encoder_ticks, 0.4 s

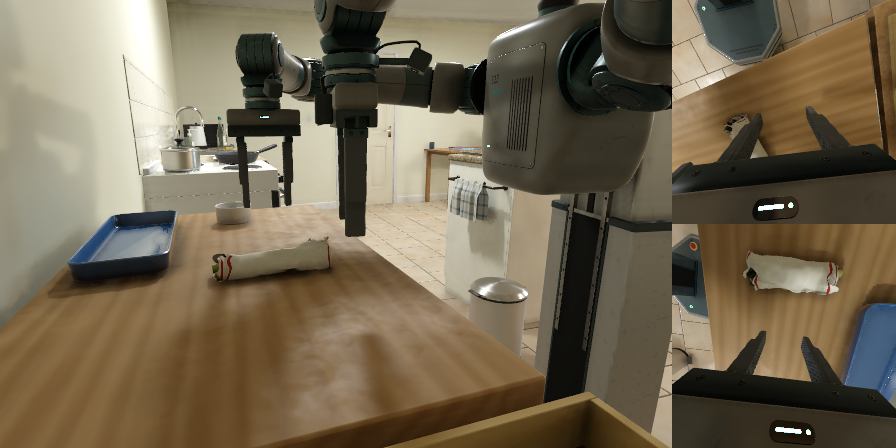R joints 95 19 -90 97 -85 90 -20, 592 -16 97, 1 3 -100, 99 14 1, 66. L joints 122 47 -119 129 103 -73 73, 466 228 113, 0 0 -100, 4 100 0, 81. Torso joints 676. Base. Camera 539 742 235, -10 -96 -24, -99 11 -2
3130,2262,1027,3153,1075,3068,1823,66,3433,2583,695,3520,3225,1215,2878,81,676,0,0,2048

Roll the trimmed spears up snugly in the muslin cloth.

3137,2257,1020,3150,1083,3079,2009,70,3435,2572,691,3537,3221,1228,3010,80,676,0,0,2048
